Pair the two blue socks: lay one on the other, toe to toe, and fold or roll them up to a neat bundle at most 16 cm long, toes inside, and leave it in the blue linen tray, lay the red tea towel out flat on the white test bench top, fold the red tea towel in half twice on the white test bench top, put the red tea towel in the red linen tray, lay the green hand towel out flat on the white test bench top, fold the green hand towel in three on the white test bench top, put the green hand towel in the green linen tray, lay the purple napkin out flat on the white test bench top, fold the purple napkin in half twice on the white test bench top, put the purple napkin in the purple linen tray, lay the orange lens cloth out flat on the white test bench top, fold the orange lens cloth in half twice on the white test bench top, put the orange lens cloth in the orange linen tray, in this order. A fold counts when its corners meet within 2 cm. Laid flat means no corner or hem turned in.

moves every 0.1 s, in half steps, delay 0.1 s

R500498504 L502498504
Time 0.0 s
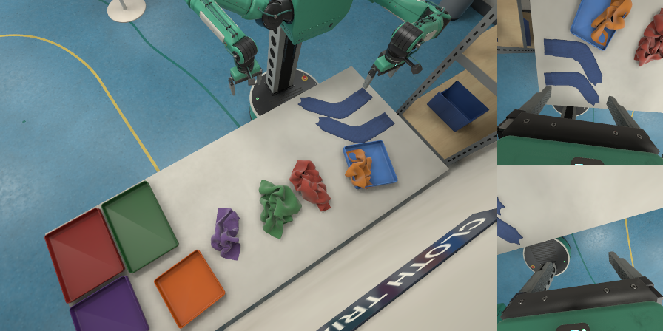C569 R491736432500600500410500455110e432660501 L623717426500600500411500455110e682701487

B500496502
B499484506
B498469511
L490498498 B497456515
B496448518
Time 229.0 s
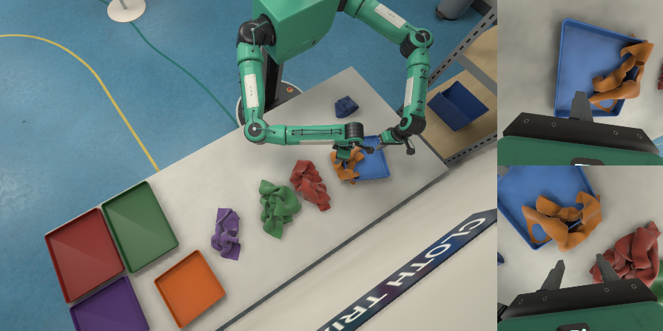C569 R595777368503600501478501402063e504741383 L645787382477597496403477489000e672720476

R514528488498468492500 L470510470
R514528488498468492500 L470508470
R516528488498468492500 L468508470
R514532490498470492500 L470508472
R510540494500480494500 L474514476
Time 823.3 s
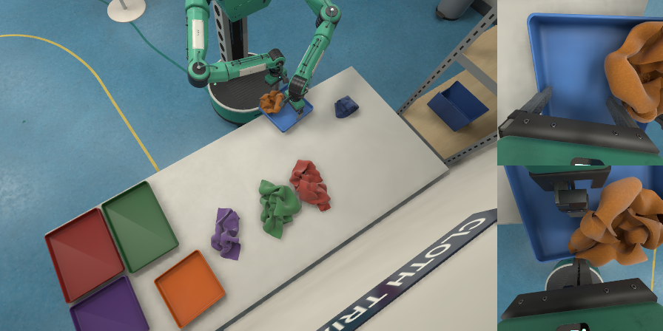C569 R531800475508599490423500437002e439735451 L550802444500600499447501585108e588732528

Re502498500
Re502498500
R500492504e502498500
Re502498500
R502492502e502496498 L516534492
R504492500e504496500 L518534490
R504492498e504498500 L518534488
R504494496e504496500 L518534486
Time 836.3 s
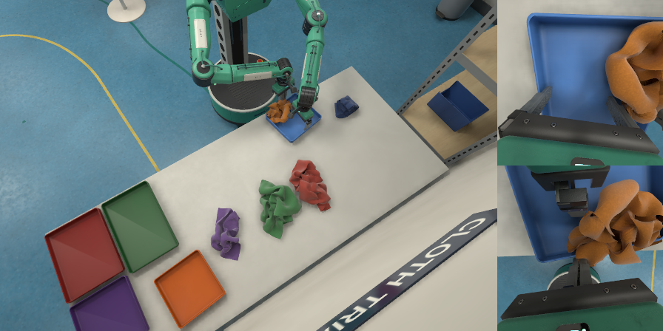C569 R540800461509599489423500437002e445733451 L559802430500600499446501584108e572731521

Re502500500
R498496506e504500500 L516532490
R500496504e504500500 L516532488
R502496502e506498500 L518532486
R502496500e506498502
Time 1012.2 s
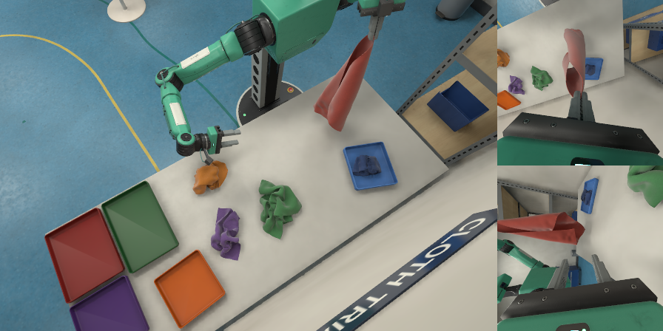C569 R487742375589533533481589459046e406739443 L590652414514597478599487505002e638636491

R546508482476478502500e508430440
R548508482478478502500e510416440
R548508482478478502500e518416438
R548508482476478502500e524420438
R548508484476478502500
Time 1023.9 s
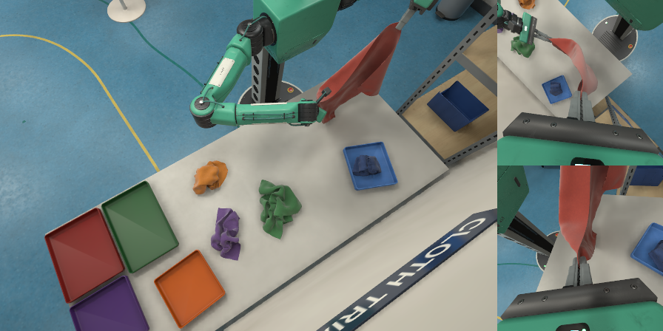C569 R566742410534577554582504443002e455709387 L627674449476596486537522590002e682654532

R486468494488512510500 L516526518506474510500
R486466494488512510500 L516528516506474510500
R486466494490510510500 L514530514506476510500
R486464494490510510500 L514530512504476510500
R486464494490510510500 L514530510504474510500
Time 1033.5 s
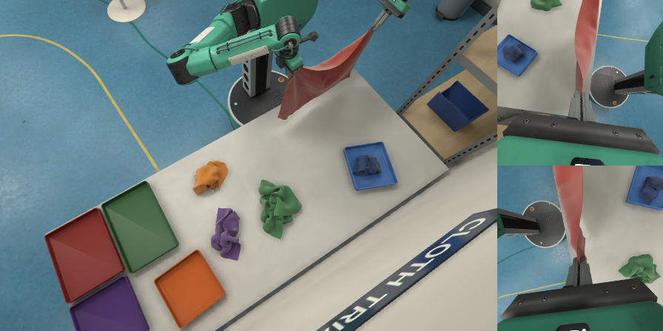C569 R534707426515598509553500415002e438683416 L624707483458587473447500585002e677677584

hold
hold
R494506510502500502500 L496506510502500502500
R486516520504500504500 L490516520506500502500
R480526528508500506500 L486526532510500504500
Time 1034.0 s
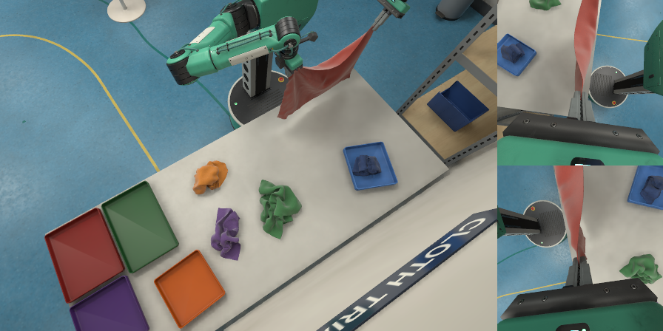C569 R534708427514599510553501415002e438684416 L624708484457587474447499585002e677678585

R474534536510500508500 L482534540512500506500
R472538540512500508500 L480538544512500506500
R472538540512500508500 L480538544512500506500
R472538540512500510500 L482536542514500506500e502514516
R472538540512500510500 L482536542514500506500e500512516
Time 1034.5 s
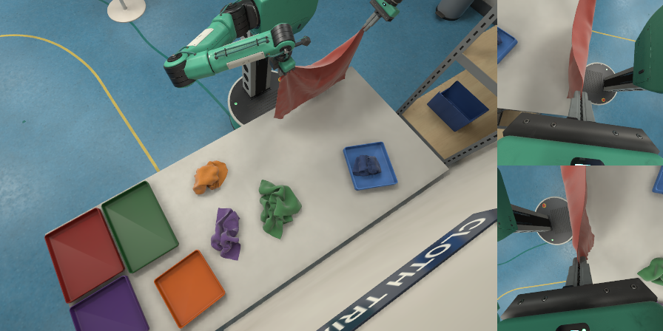C569 R527718437507598519553513416002e434688417 L619718495453586483447487584002e678683589

R474536540512500508500 L482536542514500506500
R476536538512500508500 L482538542514500506500
R478534532512500510500e494510502 L486536534514500506500
R482534522512500510500e496508500 L490534524514500506500
R490532510510500508500 L496534514512500506500
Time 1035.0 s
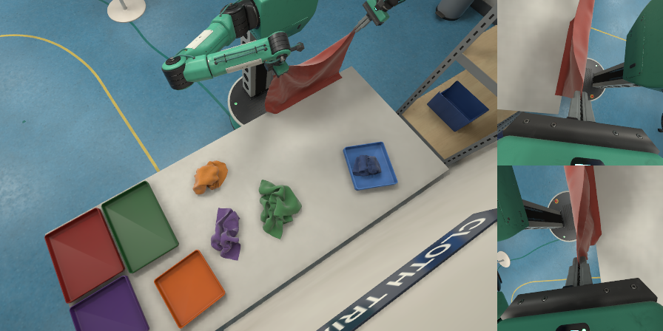C569 R521728446498595530551526418002e431692417 L615728504448585494448474582002e679688594

R496532502510500506500 L502532504510500506500
R504532490508500506500 L508532492510500506500
R512530480508500506500 L514528480508500504500
R518528470508500506500 L520526468508500504500
R524526462508500504500 L522526462508500504500e506488454
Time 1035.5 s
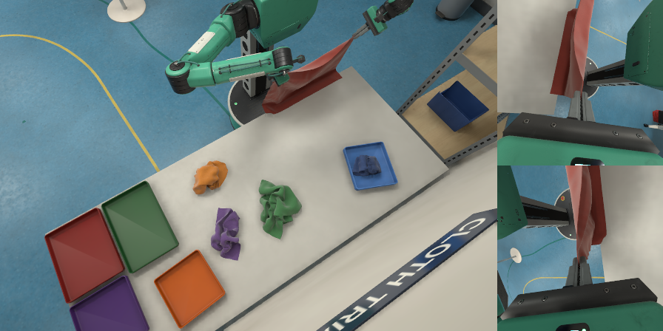C569 R522737444493592538549537421002e433696415 L617737502443582502450464579002e680690590

R526524458506500504500 L524526460508500506500e504488450
R526524458506500504500 L526526460508500504500
R524526460508500504500 L526526460506500504500
R524528460508500504500e536508484 L526526460506500504500
R526528458506500506500e538506484 L526526460508500504500
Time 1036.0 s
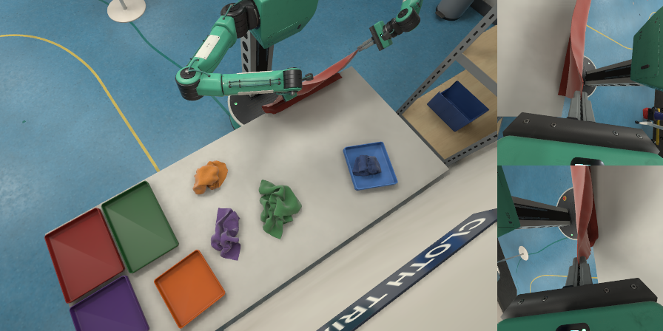C569 R530745431488588545548545425002e443700410 L625745490439579508453455576002e682688575

R524524462506500504500e540508486 L522526462508500504500
R514516478504500502500 L514516478
L504502494
hold
hold
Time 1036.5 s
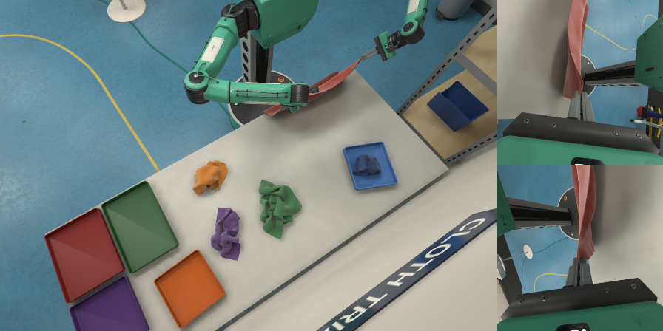C569 R533748426486587548547548426002e448701409 L629748484438578511453452574002e682689568

hold
hold
R500500498 L498500500
L498500500
L498498500
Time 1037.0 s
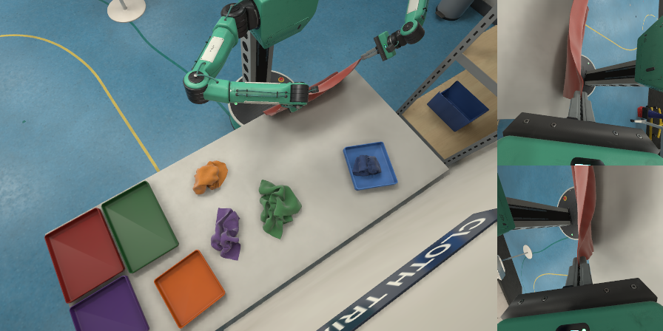C569 R534749425486587548547548426002e448701409 L629749484438577511453452574002e682689568

hold
hold
hold
hold
hold
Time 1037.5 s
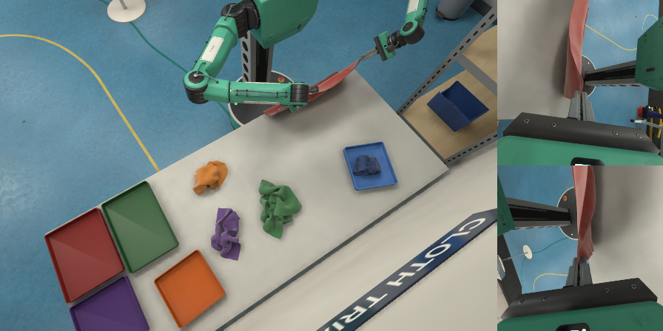C569 R534749425486587548547548426002e448701409 L629749484438578511453452574002e682689568

hold
R502500500 L500500500
R510510486502500502500 L510510490502500502500
R520520472506500504500 L520522478506500504500
R526530464 L524530468506500504500
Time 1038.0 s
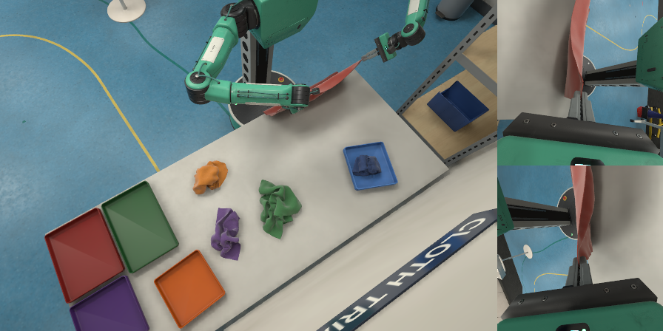C569 R536751422485586550546550427002e451702407 L631751482437576513454450573002e682690565

R526534462502500502500 L524534462e502526456
R520534464502500502500 L522536464502500502500e502530458
R520536466 L522536466
R522538464502500500500 L522538464
R522538464502500502500 L522538462502498500500
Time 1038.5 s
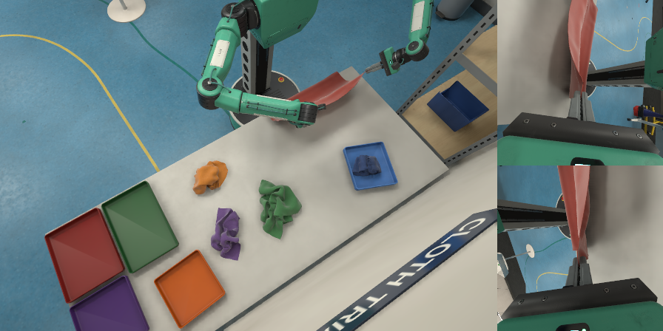C569 R543761412484584552545553428002e461707405 L637761471435575514455447572002e682696554

R522536464e544512492 L522538464
R522536466502500502500 L522538464502500502500
R522536466 L522538466502500502500
R522540466502500500500 L522540466
R522538464502500500500 L522536464502500500500
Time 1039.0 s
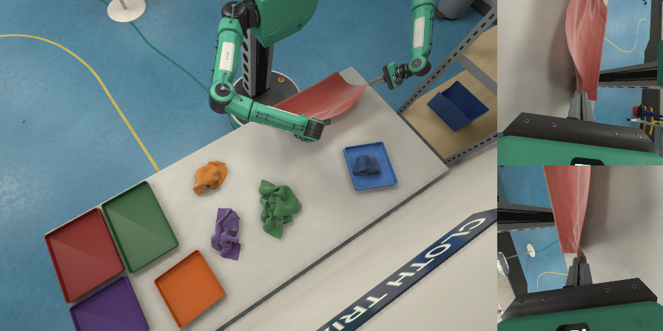C569 R549771402483582554545555430002e471711403 L644772461434573516456445571002e680702542

R522538464 L520536464502500500500
R524538464 L520538464502500500500e484542450
R524538464500500502500e554518502 L522538464e486548454
R524538464e558516504 L522538464e480544452
R524534464e560518504 L522536464e474534448
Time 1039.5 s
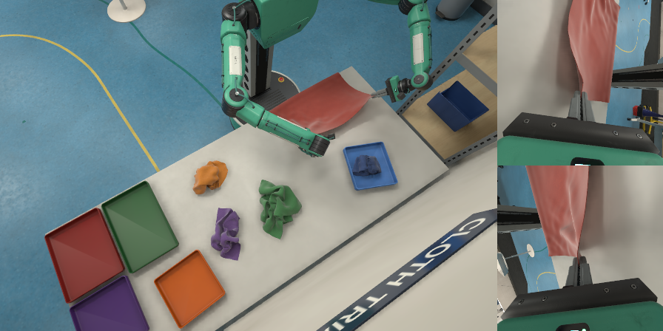C569 R555781392482582555544557430002e481716403 L649781452434573517456444570002e677710532

R522538466 L520540466e474536446
R522538464 L520538466e470534446
R522538462 L522536464
R522536462498500498500 L522534462
R522538464 L522536462498500498500
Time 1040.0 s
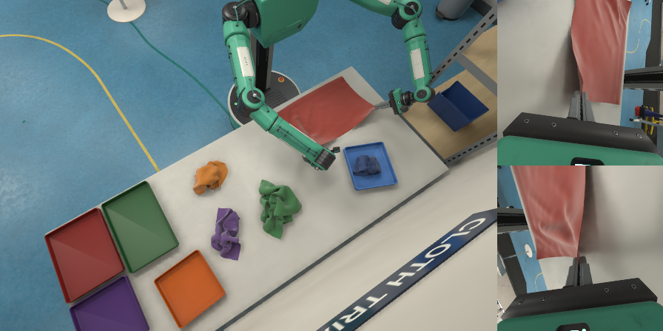C569 R562793381482582555544557430002e500723406 L656793441433573517456444570002e669721516

R522532462496500498500 L524530460
R518524470 L520524470498500498500
R512516480 L512518480
R506508492498500500500
hold
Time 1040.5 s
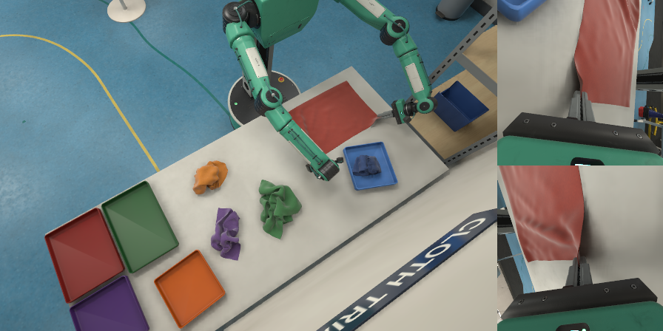C569 R567799373483583554545555429002e514729411 L661799433434573516456445571002e660728506

L498496504
hold
hold
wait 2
L496496504
L496494506
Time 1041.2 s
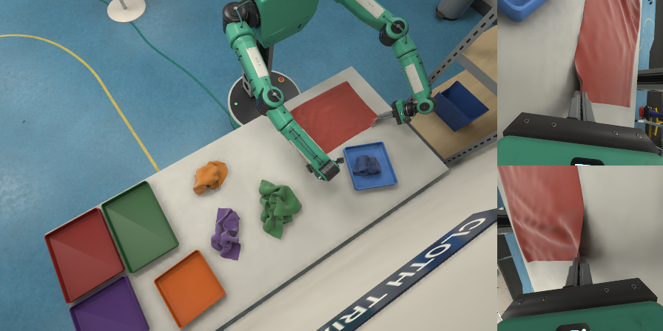C569 R567799373483583553545555429002e516729412 L661799433434574516456445571002e659729505

hold
L496496506
hold
hold
R496496504500500500514 L498498502500500500514
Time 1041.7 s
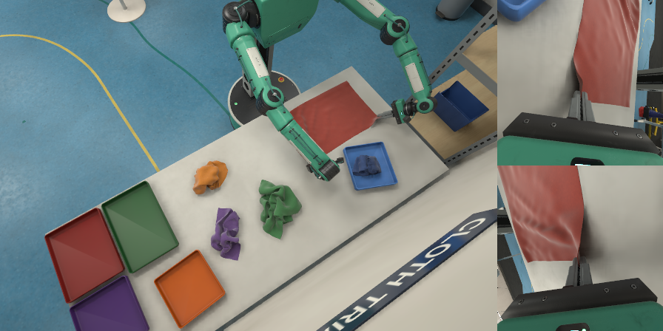C569 R567799373483583553545555429002e516729412 L661799434434574516456445571002e660728506

R496496502500500500510 L498498502500500500510
R496496502500500500507 L500498502498500500506
R494496500496500498500 L504494502496500498500
R494494496492500496508 L508492502494500496506
R492488490492500494500 L512486500492500494500
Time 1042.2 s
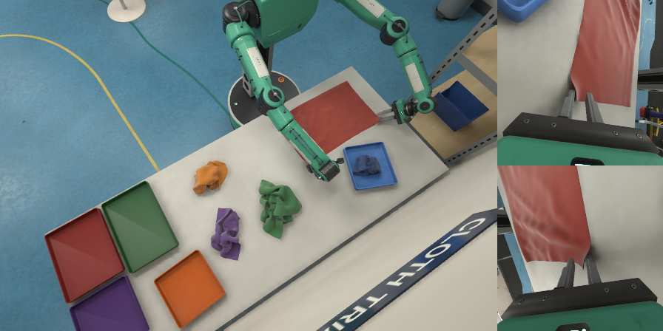C569 R567799372483584552545553428024e513728411 L662799433435574515455447572024e660727507

R492482486490500492504 L518482500488500492504
R490474478486500492500 L524474498486500488500
R490466474482500492503 L526466496488502484500e514462512
R494456486480498494500e462462484 L516464498494506478500
R496450500480496498500e464452486 L502464502500508474504
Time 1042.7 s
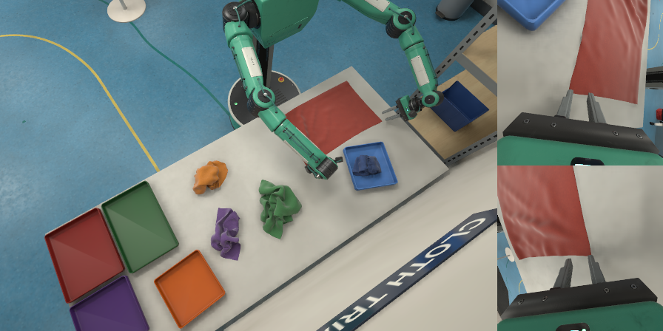C569 R565793367489591541548541423031e502721406 L668793432444582508451459577028e666718511

R498442508480496500500e468450490 L494462504504508474500
R500448512482496500505e472460494 L492468506506508474500
R500448514482496500500 L492464502506508474500
R494456518484498502500 L492468502506508474503
R486464528488498500500 L492466504506508474500
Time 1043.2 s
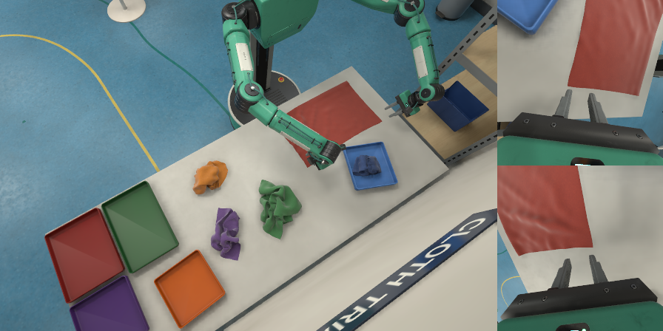C569 R565780368488596525551528419036e494710404 L667785432463592514449468579032e666707512

R478476536492500498500 L490468510506510474500
R472484544494500496500 L486470516504508478500
R472486548496500496503 L482472524502506480500
R472486548496500496500e454486500 L478476532498504486500
R472486548496500498500e458484502 L472480540496502494504
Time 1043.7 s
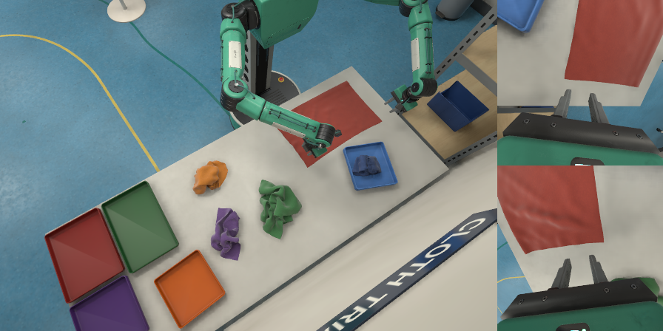C569 R559774379490598516552519417039e477704403 L664777436487597519448477582035e667693516

R470488548496500498500 L468482548494500498500
R470488548496500498500 L466484552494500496500
R470486546496500496500 L464484552494500496500
R470486546496500496503 L462486554494500498500
R470488546496500496500e462490508 L462486556494500498500e512478544
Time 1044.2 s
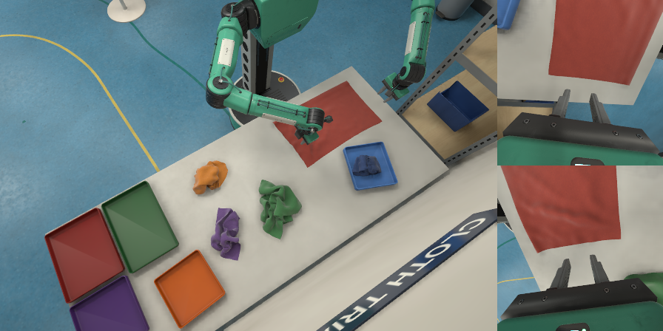C569 R551771391493599512553514416040e463701405 L655773448491599514448484584039e673686530

R472488548494500498500 L464486556494500496503e510478544
R472488550494500498500 L464486556494500496500e518500548
R472486550496500496500 L464486554494500498500e520510548
R470488548496500496500 L464488556494500498500
R470488546496500498503 L464484554494500496500
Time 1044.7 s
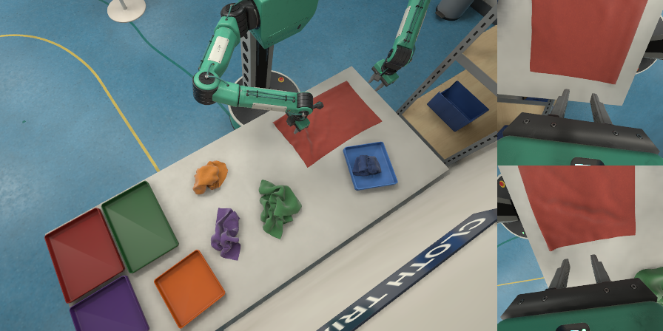C569 R544768404496600507553508415042e452699407 L645769463494600508447491584042e677683544

R470490546496500498500 L462484554496500496500
R472490546496500496500 L464486554496500496503
R472488546496500496500 L464488554494500496500e504488536
R472486546496500498500 L464486552494500498500e504488534
R476488538496500498500 L470488544496500498500e502492526
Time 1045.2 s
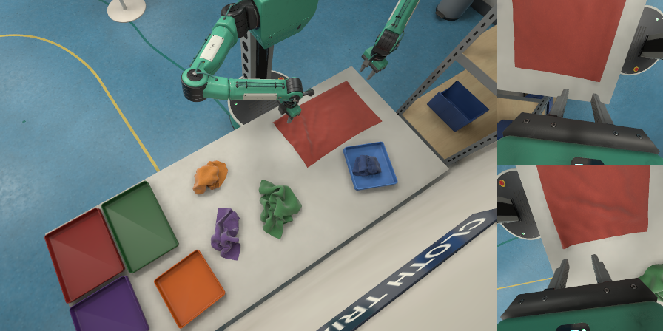C569 R537766415499600503553503415045e445699410 L637766476498600503447497585045e678681553

R484494528 L480492532498500498500
R492498514498500500500 L490496516
L498498506500500500500
hold
L498498502
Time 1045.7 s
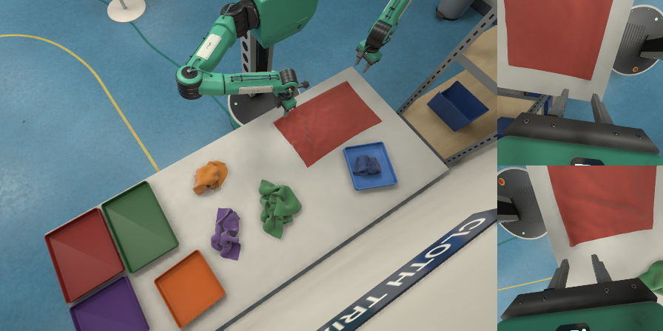C569 R533764420500600500553500415045e441698411 L632765482500600500447500585045e679680558

hold
hold
R498498504
R498496504 L500500500
hold
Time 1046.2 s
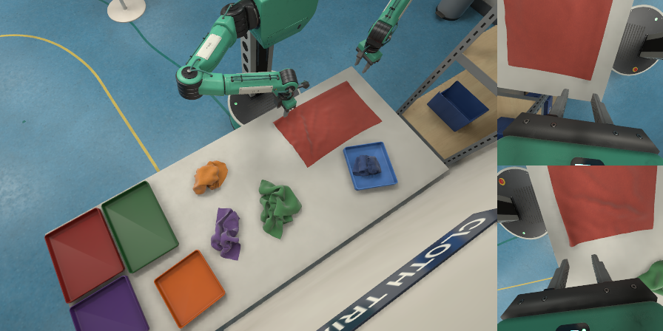C569 R533764421500600500553500415045e441698411 L632764482500600500447499585045e678680557

hold
L500498502
hold
R498506504 L498506502
R498520506 L498518506
R496538506500500500497 L496536510500500500497
R496554510e506518496 L494554512e510540490
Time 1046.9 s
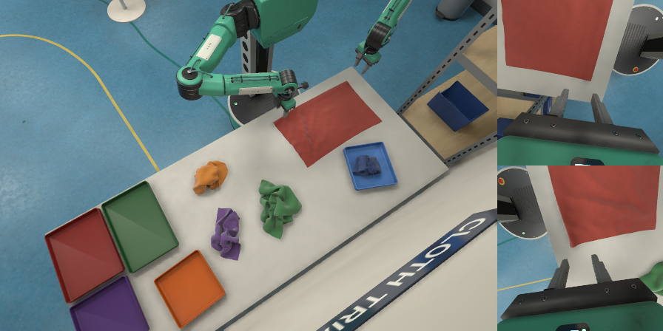C569 R533767421500600500553500415045e441699411 L632767483500600500447499585045e679681557

R494562512500500500504e506522494 L492564514500500500497e514552490
R494564514e506526494 L492566516
R494564514500500498507e508528496 L492564516498500500497
R494566512e508528496 L490566516
R494566510 L492566512e508556490
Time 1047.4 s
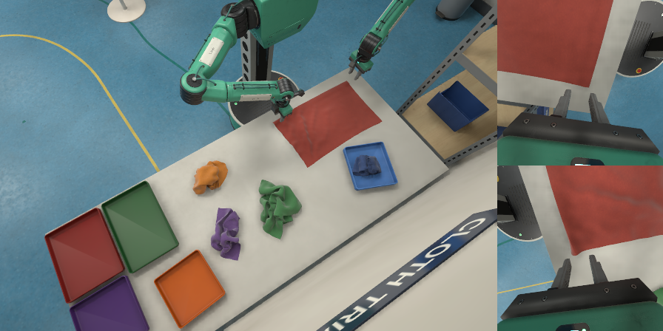C569 R531786424500600500553500415036e443707410 L630787487499600500447500585036e681693554

R498566506 L494566506e508558486
R500558504 L498560504
R498546502 L498546502
R498528500 L498526502
R498510502 L498510502
